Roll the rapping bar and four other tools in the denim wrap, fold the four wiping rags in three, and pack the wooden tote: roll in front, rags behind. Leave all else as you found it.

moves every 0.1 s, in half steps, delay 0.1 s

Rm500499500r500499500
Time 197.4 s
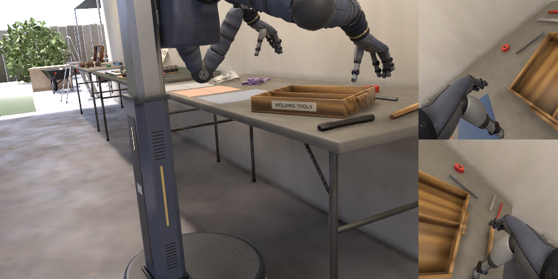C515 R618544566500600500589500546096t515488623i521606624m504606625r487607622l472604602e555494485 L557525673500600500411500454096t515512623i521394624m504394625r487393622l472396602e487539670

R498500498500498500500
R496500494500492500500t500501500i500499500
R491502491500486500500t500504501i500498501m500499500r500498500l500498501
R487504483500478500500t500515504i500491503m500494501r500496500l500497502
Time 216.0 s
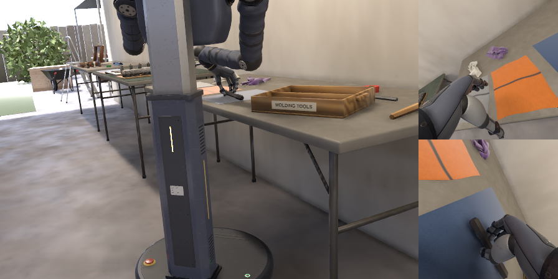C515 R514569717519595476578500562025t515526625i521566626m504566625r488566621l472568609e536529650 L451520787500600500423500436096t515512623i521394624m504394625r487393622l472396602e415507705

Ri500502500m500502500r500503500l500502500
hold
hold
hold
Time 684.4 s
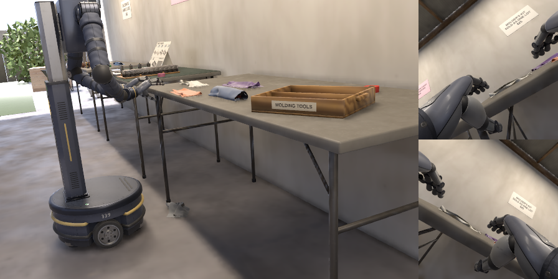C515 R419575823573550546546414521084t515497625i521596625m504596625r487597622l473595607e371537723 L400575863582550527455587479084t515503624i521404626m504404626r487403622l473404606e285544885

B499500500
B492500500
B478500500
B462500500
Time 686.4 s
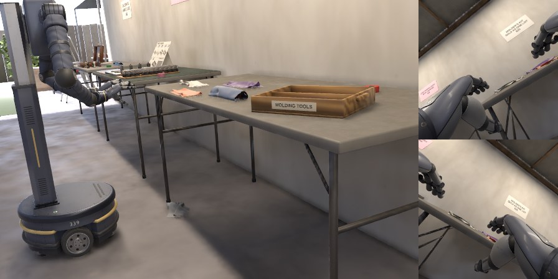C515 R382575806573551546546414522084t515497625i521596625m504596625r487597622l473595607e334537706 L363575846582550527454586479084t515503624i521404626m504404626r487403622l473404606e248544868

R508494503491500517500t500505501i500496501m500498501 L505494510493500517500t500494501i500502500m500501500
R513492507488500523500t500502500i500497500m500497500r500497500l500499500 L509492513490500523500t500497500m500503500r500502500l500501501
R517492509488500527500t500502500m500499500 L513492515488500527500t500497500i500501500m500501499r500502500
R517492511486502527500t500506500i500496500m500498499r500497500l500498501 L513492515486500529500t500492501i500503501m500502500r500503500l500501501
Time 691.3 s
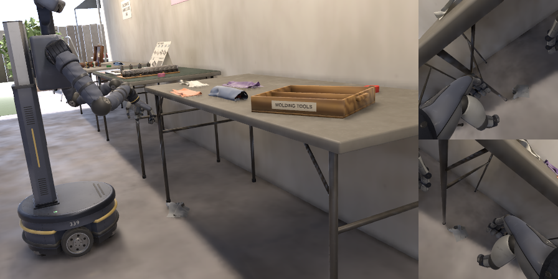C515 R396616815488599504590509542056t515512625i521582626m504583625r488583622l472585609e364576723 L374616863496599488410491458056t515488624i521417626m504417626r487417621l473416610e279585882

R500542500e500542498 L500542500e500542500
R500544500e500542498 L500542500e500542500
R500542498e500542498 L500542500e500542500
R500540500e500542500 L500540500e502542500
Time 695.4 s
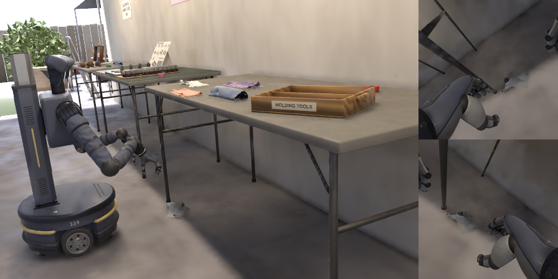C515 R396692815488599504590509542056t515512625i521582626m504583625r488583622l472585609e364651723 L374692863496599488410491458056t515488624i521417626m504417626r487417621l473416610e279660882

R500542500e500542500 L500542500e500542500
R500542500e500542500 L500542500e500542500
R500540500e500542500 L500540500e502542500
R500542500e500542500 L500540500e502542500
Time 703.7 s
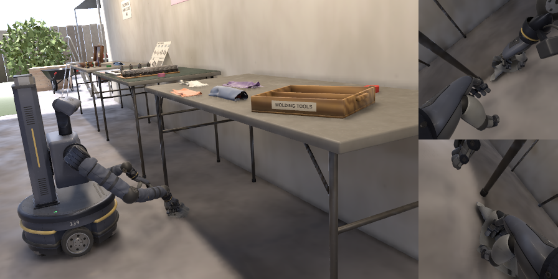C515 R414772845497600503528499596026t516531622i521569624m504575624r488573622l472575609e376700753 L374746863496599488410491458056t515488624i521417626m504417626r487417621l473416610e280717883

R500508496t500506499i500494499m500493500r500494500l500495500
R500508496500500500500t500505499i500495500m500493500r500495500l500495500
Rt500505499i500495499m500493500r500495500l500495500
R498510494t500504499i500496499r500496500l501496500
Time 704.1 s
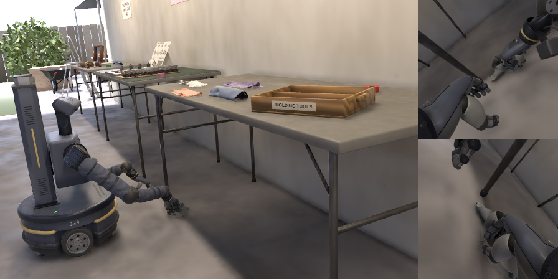C515 R414772845497600504528497596013t516538621i521562624m504569624r488566622l472568609e376701753 L374746863496599488410491458056t515488624i521417626m504417626r487417621l473416610e280717883

Rt500505499i500496499m500494499r500496500l501496500
Ri500497500l500497500
R500510494t500504499i500497500m500495500r500498500l500497500
R500510494500500500500i500496499r500498500
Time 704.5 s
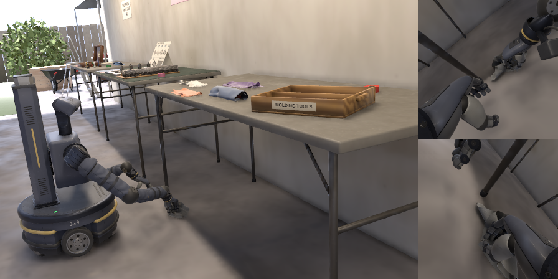C515 R414772845497600504528497596006t516541621i521560624m504565624r488562622l472564609e376701753 L374746863496599488410491458056t515488624i521417626m504417626r487417621l473416610e280717883

Rt500505499i500496499m500495500r500498500l500498500
Ri500496499r500498500l500498500
Ri499495499r500498500
Rt500506498m500496499r500498500l500498500
Ri500494499
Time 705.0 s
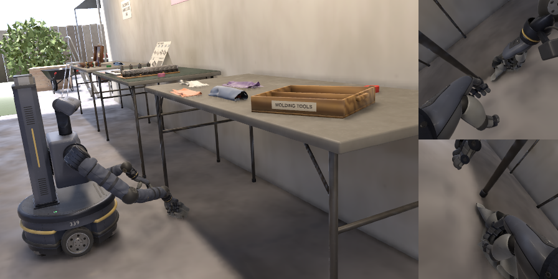C515 R414772845498600505527496596004t516541621i521559624m504562624r488559622l472561609e376701753 L374746863496599488410491458056t515488624i521417626m504417626r487417621l473416610e280717883

Rt500506498i500495499m500496499r500498500l500498500
hold
Rm500497500
Rt500506498i500494498r500499500l500499500
Rr500499500l500499500
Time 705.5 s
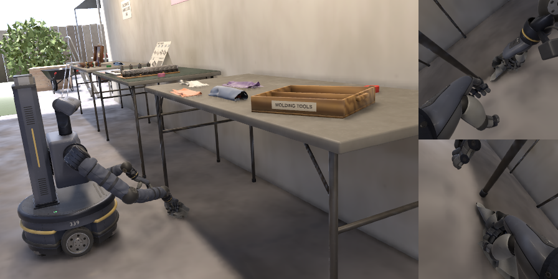C515 R414772845498600505528496596000t516543621i521557624m504559624r488556622l472558609e376701753 L374746863496599488410491458056t515488624i521417626m504417626r487417621l473416610e280717883

R498512494
Rt500507497m501497499r500499500l500499500
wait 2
R495498486496506502500t500507498
R494486472496512504500
R495470452496520504500i499493498
R495462434496530504500t500507497r500499500l500499500
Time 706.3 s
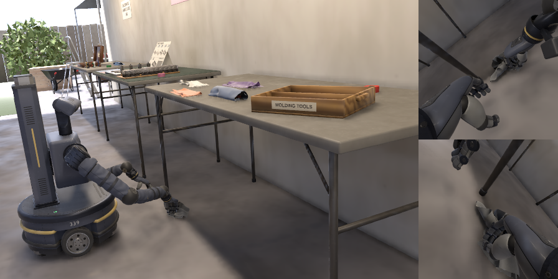C515 R414771843497600503532498595000t516543621i521558624m504558624r488555622l472557609e376701749 L374746863496599488410491458056t515488624i521417626m504417626r487417621l473416610e280717883

R494466420498536504500m500497499
R492476418498536504500t500508497r500499500
R493486434498530502500
R497492456500520502500i500493498
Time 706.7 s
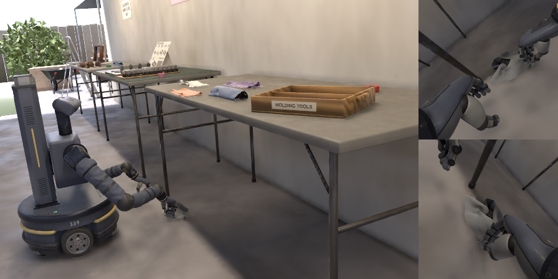C515 R412764827495600503553500585000t516543622i520557624m504558624r488554622l472556609e373703732 L374746863496599488410491458056t515488624i521417626m504417626r487417621l473416610e280717883

R498496478t501508497i500492498m500497499r500499500
hold
R500500500498500500500l500499500
Rt501509496i500492497m500497499
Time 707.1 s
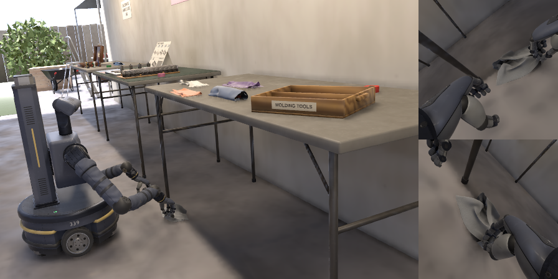C515 R412763821494600504561501579000t516542622i521557625m504557624r488553622l472556609e370703726 L374746863496599488410491458056t515488624i521417626m504417626r487417621l473416610e280717883

hold
hold
Rm500497499 L506502500500504500500
L512506499500508500500t500499500i500501500m500501500r500501500l500501500
L526512498502516498500t500495500i500502500
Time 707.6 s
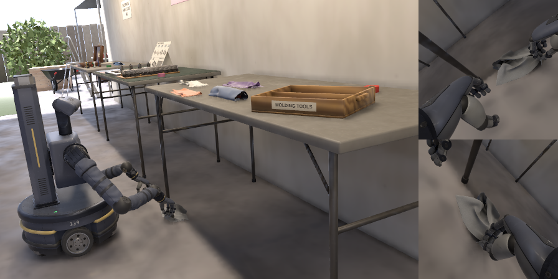C515 R412763821494600503561501579000t516542622i521556625m504557624r488553622l472555609e371703726 L375746863496599488409491459056t515488624i521417626m504417626r487417621l473416610e280717883

Rr500499500 L538520497502522496500t500498500i500501500m500502500r500502500
L546522497502528496500t500496500i500502500l500501500
L550524496502530496500t500501500m500502500r500502500
L552524496502532496500
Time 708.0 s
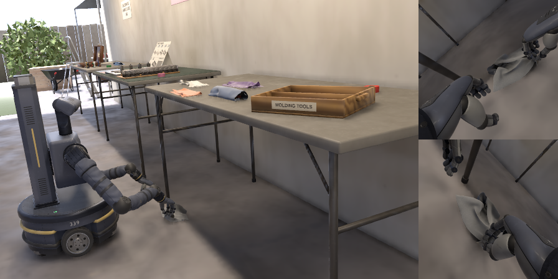C515 R412763821494600503561501579000t516542622i521556625m504556624r488553622l472555609e371703726 L382750862496599490404493474051t515485624i521419626m504419626r487419621l473417610e285715884

L550526496500532494500t500501500i500501500l500501500
L548526497502532494500r500501500
L546526497502532496500
L544528495502532496500
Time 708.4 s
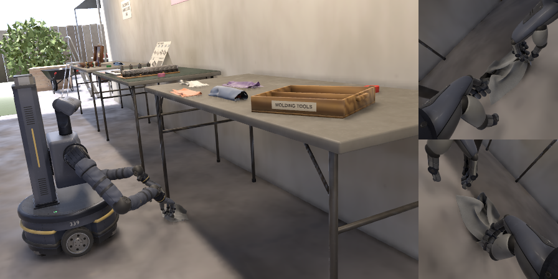C515 R412763821494600503561501579000t516542622i521556625m504556624r488552622l472555609e371703726 L393755862497600492400496497050t515486624i521420626m504420626r487420621l473418610e293712886

L544528495502530494500
L540528495504530494500i500501500m500501500
L536528495504528496500
L528522496502522498500
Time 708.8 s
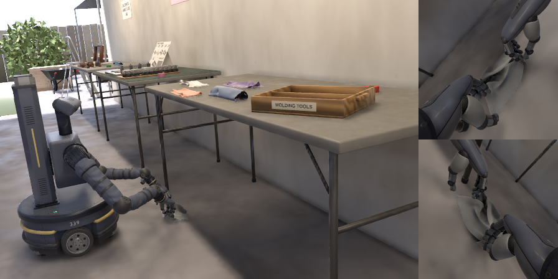C515 R412763821494600503561501579000t516542622i521556625m504556624r488552622l472555609e371703726 L402761860498600495402499520050t515486624i521421626m504420626r487420621l473418610e302709886

L520514499500514498500
L510506501
L502502502500502498500
hold
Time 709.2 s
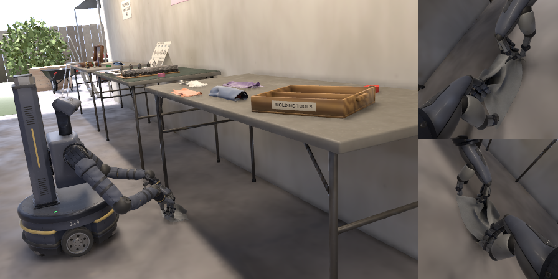C515 R412763821494600503561501579000t516542622i521556625m504556624r488552622l472555609e371703726 L407765860499600496405500531050t515486624i521421626m504421626r487420621l473418610e307707885

hold
L500512502
L498524504
L498528502
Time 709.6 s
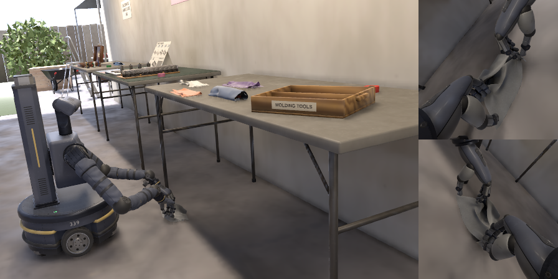C515 R412763821494600503561501579000t516542622i521556625m504556624r488552622l472555609e371703726 L407766860499600496405501532050t515486624i521421626m504421626r487420621l473418610e307707885

L500526502
L500516502
hold
hold
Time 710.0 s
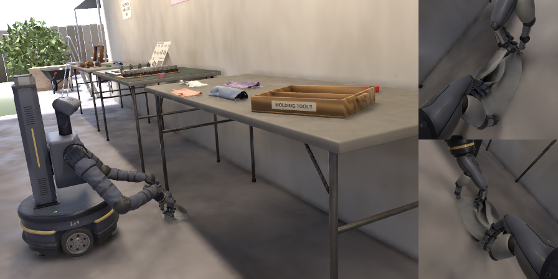C515 R412763821494600503561501579000t516542622i521556625m504556624r488552622l472555609e371703726 L407771861499600496405501532049t515486624i521421626m504422625r487420621l473418610e308707883

hold
L500502500
L500504500
L500506500m499499500
L500506500
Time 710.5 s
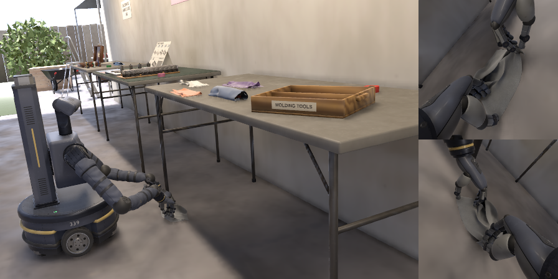C515 R412763821494600503561501579000t516542622i521556625m504556624r488552622l472555609e371703726 L406771861500600496405501532049t515486624i521421626m504422625r487420621l473418610e307707883

L500506500
L500506500m500499500
L498506500i501499500
L498508500m500498500
hold
Lt500499500m500498501
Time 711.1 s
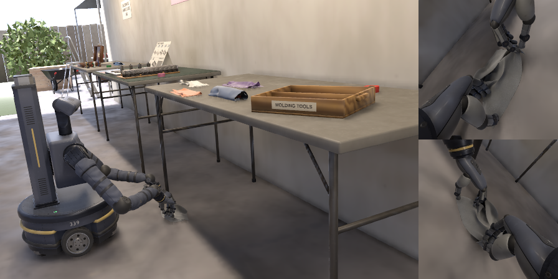C515 R412763821494600503561501579000t516542622i521556625m504556624r488552622l472555609e371703726 L407772861500600495405502532049t515486624i521422625m504422625r487420621l473418610e307708883

Lt500498500i500501500m500499501r500505500l500505500
Lt500491499i500504499m500501500r500507500l500506500
Lt501485498i500508499m500503500
Lt501482497i500509499m500504500l500503500
Lt501486497i500508499m500505500r500503500l500503500
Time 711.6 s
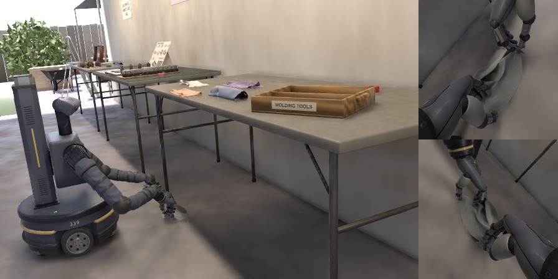C515 R412763821494600503561501579000t516542622i521556625m504556624r488552622l472555609e371703726 L407772861500600496405502532036t516476623i521428624m504423624r487427621l473424610e308708883

Lt500490498i500507499m500507500r500504500l500505500
L496508500t500494499i500505500m500507500r500505500l500505500
L496508500500500500500t500495500i500505500m500507500r500505500l500505500
Lt500496500i500504500m500506500r500505500l500504500
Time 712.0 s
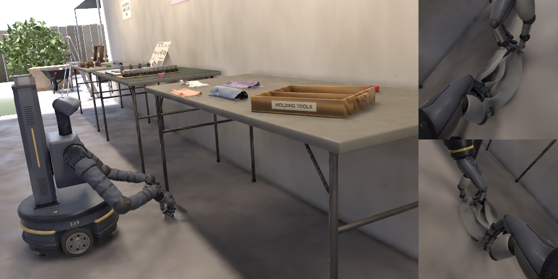C515 R412763821494600503561501579000t516542622i521556625m504556624r488552622l472555609e371703726 L407772861501600495405502532017t516464621i521436624m504428624r487431621l473429610e308708883

L494510502t500496499i500504499m500506499r500504500l500504500
Lt500496499i500504499m500507500r500504500l500505500
Lt500496499i500504499r500503500
Lr500503500
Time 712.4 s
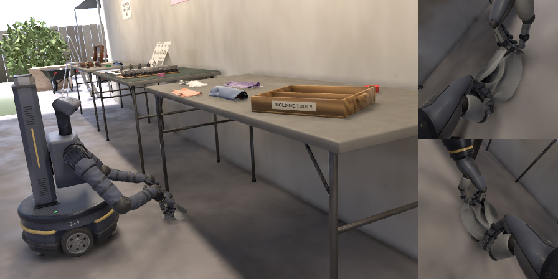C515 R412763821494600503561501579000t516542622i521556625m504556624r488552622l472555609e371703726 L407772861502600495405503532007t516459620i521441623m504433624r487437621l472435610e307708883

Lt500497500i499503500m500505500r500503500l500502500
L494510502500500502500l500502500
Lt500497499i500503500m500505500r500502500l500502500
Lt500496498i500504499m500505499r500502500l500503500
Lt500495498r500502500
Li500504499m501505500r500502500
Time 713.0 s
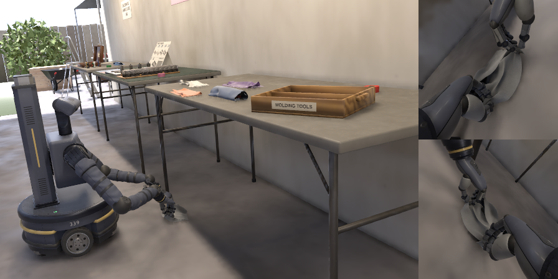C515 R412763821494600503561501579000t516542622i521556625m504556624r488552622l472555609e371703726 L407772861502600495405503532002t516457620i521443624m504437624r487442621l472440610e307708883

L496510502
L496510502500500500500
Lt500495499i500505499r500501500l500501500
Lm500503500
Lt500494498m500504499r500501500l500502500
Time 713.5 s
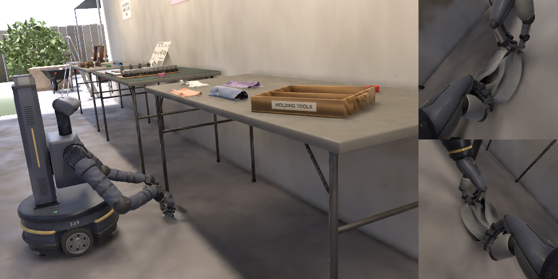C515 R412763821494600503561501579000t516542622i521556625m504556624r488552622l472555609e371703726 L407772861503600495405504532001t516458621i521443624m504439624r487443621l472441610e307708883

Lt500493498i499506498r500502500
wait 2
R500498500 L492508501500498504500i500507498m500504500l500501500
R502488498502502500500 L488494501500496504500
R502472496 L482474501502492504500m500505499
R494452494502504498500 L472442498502486502500t500492497i499508498m500505499r500501500l500501500
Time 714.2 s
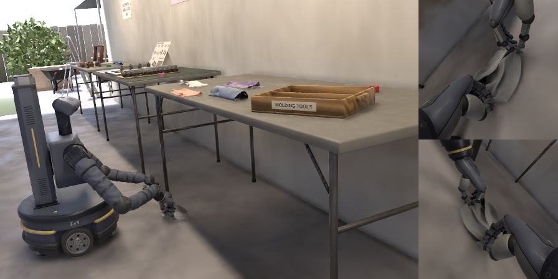C515 R412762821494600504561501579000t516542622i521556625m504556624r488552622l472555609e371703726 L406772861502600495405503531001t516457622i521443625m504440625r487445622l472443610e306708883

R484432495504504498500 L462418497500484500500i499508497
R473426494506504498500 L454408497498482498500t500491497r500502500l500501500
R469424494506504496500 L450404498498482496500i500509497m500504499l500502500
R468426496506504496500 L446404498496482494500
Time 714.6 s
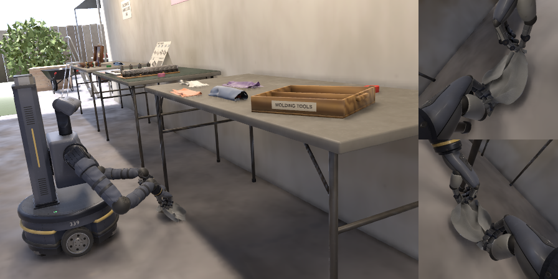C515 R409749820496600507563497577000t516542622i521556625m504556624r488552622l472555609e371701721 L399756860503600496402503520000t516458622i521443625m504442625r487446622l472444610e297710888

R468426496506504498500 L446406498496484494500t501490496
R468426496506504498500 L448408498496484496500r500501500
R466424496506504496500 L450408498496484496500
R468428498506504496500e508488493 L450412498496484494500
